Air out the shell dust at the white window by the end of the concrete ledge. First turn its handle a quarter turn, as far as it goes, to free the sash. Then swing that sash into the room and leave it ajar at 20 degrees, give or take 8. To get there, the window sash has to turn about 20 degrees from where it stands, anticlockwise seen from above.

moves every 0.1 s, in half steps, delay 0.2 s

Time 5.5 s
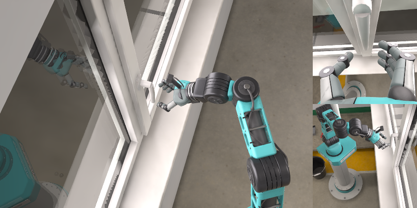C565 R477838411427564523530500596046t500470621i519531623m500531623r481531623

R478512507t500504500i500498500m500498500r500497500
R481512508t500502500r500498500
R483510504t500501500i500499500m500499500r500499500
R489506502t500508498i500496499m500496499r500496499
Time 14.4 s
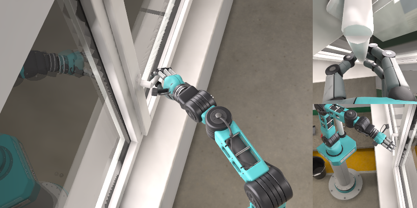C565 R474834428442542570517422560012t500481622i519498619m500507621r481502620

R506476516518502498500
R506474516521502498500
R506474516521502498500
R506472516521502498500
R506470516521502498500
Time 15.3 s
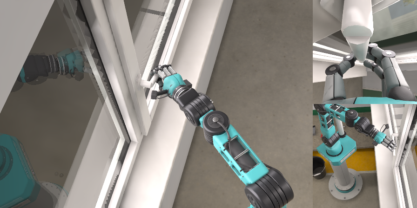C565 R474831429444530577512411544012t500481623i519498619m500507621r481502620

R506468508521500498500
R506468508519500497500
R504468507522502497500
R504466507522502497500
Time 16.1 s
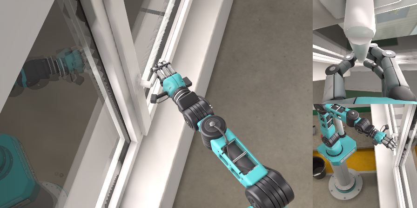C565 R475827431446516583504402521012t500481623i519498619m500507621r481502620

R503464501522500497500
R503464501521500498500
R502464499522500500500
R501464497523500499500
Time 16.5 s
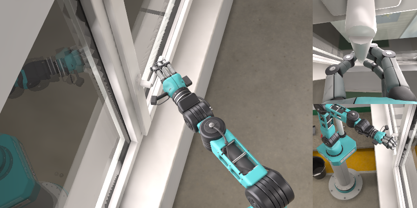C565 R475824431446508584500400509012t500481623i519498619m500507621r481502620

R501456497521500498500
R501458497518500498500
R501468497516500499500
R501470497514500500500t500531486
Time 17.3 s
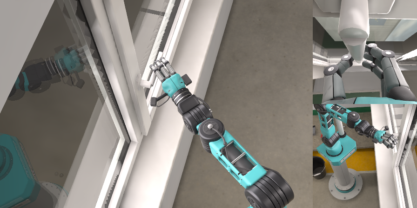C565 R475820431446494584495401490014t500476624i519496618m500504619r481500619

hold
R502482499501500502500
R503486501498500504500
R503490501496500505500
R503494501493498504500
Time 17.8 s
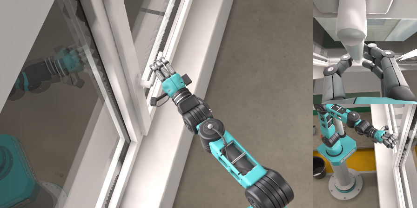C565 R475819431446495584496401491015t500474624i519496618m500504619r481500619

R506498498493498504500
R508498497495498503500
R512498497496498501500m500499499
R512496497
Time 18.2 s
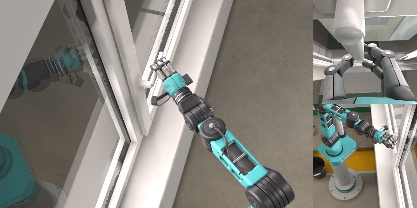C565 R476820431446498584499400496012t500478623i519496618m500505620r481500619

R514494496500498500500
R516496494
hold
R503494498500498500500t500529486
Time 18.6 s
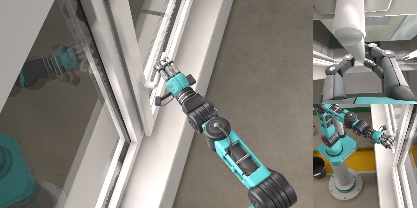C565 R478821431445499583499400498012t500480623i519497618m500506620r481502620

R499496498
hold
hold
R503494498
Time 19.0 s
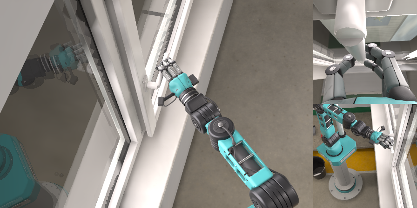C565 R480821430444499583499400498011t500481623i519497618m500506620r481503620

R506494498
R509494496500498500500
R514494496r500495498
R518494495500498500500
R523494494501496502500
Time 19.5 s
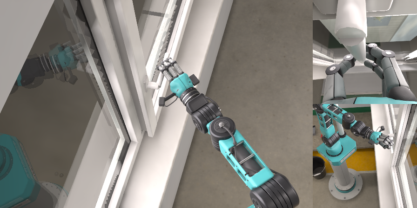C565 R480821430443499582499400498011t500481623i519497619m500507620r481503620

R526496495501496502500
R527496494500496500500
R528496496499494498500
R528494496500494500500
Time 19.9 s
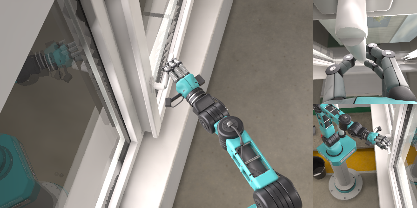C565 R485821429441498581500400498011t500481623i519497619m500507620r481504620

R528494496500496500500
R526494495500496500500
R526494495500496500500
R526494495500494500500
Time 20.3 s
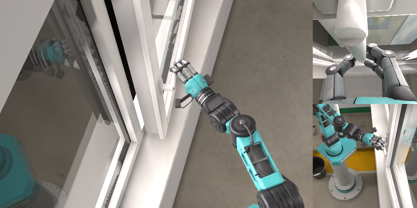C565 R491821428439499579499400498011t500481623i519497619m500507620r481504621

R527494494500494500500
R528496496500496500500
R527496494500496500500
R526496495500494500500r500494497
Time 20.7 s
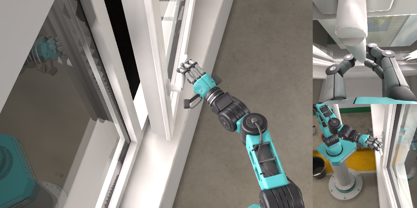C565 R496821428436499577499400498011t500481623i519497619m500507620r481504621

R526496495500494500500t500527487
R526496495498494501500
R527496497
R527496497500496500500
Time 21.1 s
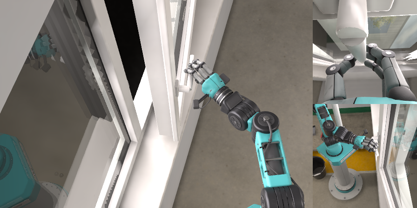C565 R502821427433499574499400498011t500481623i519497619m500507620r481504621

R527496497500494500500
R527496497500494500500
R527498497500496500500
R527498497500496500500
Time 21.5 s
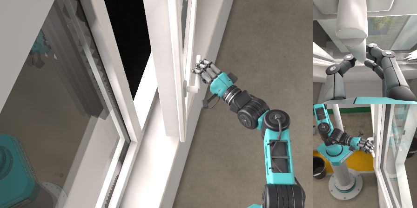C565 R508821427430499572499400498011t500481623i519497619m500507620r481504621

R527496497500494500500m500496498
R527496497500494500500m500495498r500493496
R527496497498496501500
R527496497498496501500
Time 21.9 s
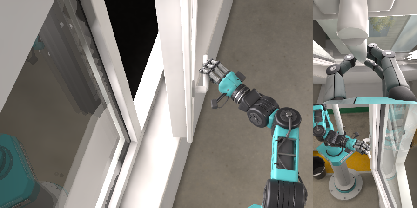C565 R514821426428499569499400498011t500482623i519497619m500508620r481504621

R528496498500494500500
R529496497500494500500
R529496497500496500500
R528496498500494500500
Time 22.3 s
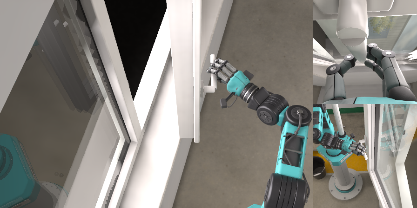C565 R519821427425499567500400498011t500482623i519497619m500507620r481504620

R525496498
R523496499500496500500
R521496498500496500500
R519496499498496501500
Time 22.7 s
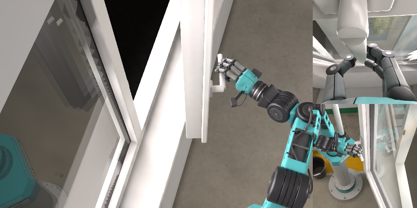C565 R526821427423499564500400498011t500482623i519497619m500507620r481504620

R518496498
R516496499500498500500
R513496498500498500500
R511496498
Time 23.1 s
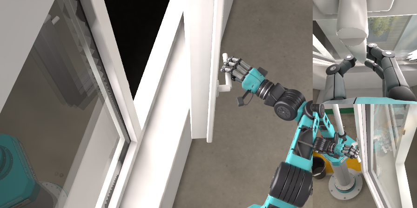C565 R530821427422499562500400498011t500482623i519497619m500507620r481504620

R508496497500498500500
hold
hold
hold
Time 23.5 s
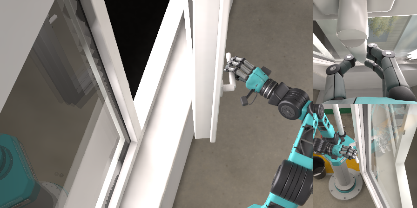C565 R532821427421499561500400498011t500482623i519497619m500507620r481504620

R499500496t500514495m500498499r500496498
Rt500499500i500499500m500499500r500499500
Ri500501500m500501500r500501500
hold
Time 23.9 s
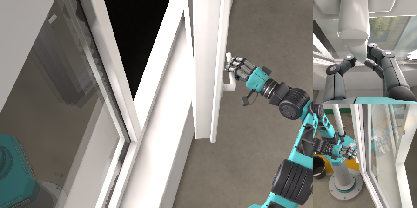C565 R532821427421499561500400497012t500482623i519497619m500508620r481505620

R501502502t500501499i500502500m500502500r500502500
Rt500500499i500502500m500502500r500502500
Rt500497499i500506501m500505501r500506501
Rt500493499i500515503m500511502r500513502
Rt500490499i500518504m500515502r500517502
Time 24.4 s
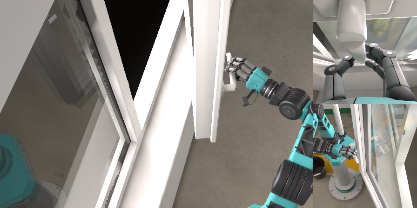C565 R532821427421499561500400498017t500478623i519499619m500509620r481506620

Rt500490500i500521504m500516502r500517502
Rt500491500i500521502m500514501r500515501
Rt500495500i500516501
Rt500498500r500506500
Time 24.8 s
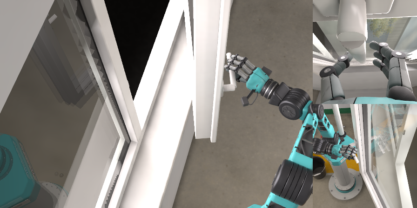C565 R532821427421499561500400498041t500469622i519518623m500525623r481523623

Ri500505500
R504500499t500499500i500504500m500503500r500504500
R511500498500502500500t500497500i500505500m500505500r500505500
R518500498500506500500i500504500m500503500r500504500
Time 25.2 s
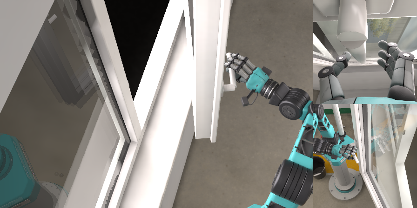C565 R532821427421499561500400498050t500466622i519531623m500531623r481531623

R522500497500510500500t500495500i500506500m500505500r500506500
R529500497500512500500t500497500i500503500m500502500r500502500
R534500497500512500500t500495500i500505500m500505500r500505500
R540500495500514500500t500497500i500502500m500503500r500502500
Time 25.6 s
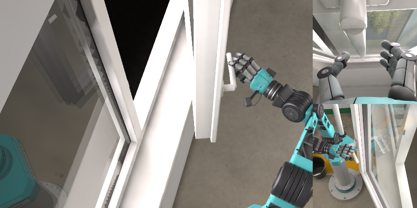C565 R536821426424499565500400498058t500463622i519536623m500536623r481536623

R543500495500516500500t500494500i500505500m500506500r500505500
R544500494500516500500t500497500i500502500m500503500r500502500
R546500493500516500500t500495500i500505500m500505500r500505500
R546500493500516500500t500498500i500502500m500502500r500502500
